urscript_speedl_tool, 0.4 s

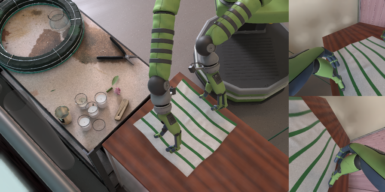R 16 1334 474, -31 90 -30, 68 -1 -73, 57, tips 15 5 146, 23 76 144, 6 76 143. L 203 1335 645, -18 97 -16, -68 -1 73, 56, tips 15 -5 146, 23 -76 144, 6 -77 144. Camera 2131, -4 89 45, 100 4 0

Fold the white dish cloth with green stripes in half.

speedl(in_tool([0.001, 0.000, 0.001, 0.00, 0.00, 0.00]), a=5) # right
rq_move(133) # right
set_thumb([0.000, 0.000, 0.000]) # right
set_index([0.000, 0.000, 0.000]) # right
set_middle([0.000, 0.000, 0.000]) # right
speedl(in_tool([-0.001, 0.000, 0.002, 0.00, -0.01, 0.00]), a=5) # left
rq_move(134) # left
set_thumb([0.000, 0.000, 0.000]) # left
set_index([0.000, 0.000, 0.000]) # left
set_middle([0.000, 0.000, 0.000]) # left
